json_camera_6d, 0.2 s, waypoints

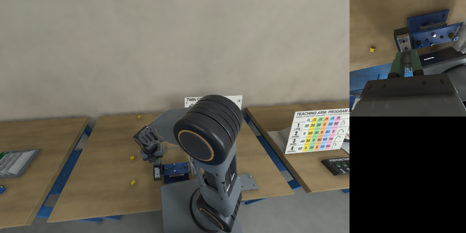R -97 226 610, 15 75 64, 98 -19 -1, 19. Base. Head -10 46. Camera 763, 0 -69 -72
{"arm": {"position": [-0.097, 0.226, 0.610], "rotation": [-0.119, -0.633, 0.765, 0.981, -0.192, -0.007], "gripper": 0.019}, "base": [0.000, 0.000, 0.000], "head": [-0.175, 0.803]}

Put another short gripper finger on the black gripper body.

{"arm": {"position": [-0.098, 0.229, 0.613], "rotation": [-0.123, -0.634, 0.764, 0.981, -0.194, -0.003], "gripper": 0.000}, "base": [0.000, 0.000, 0.001], "head": [-0.172, 0.804]}
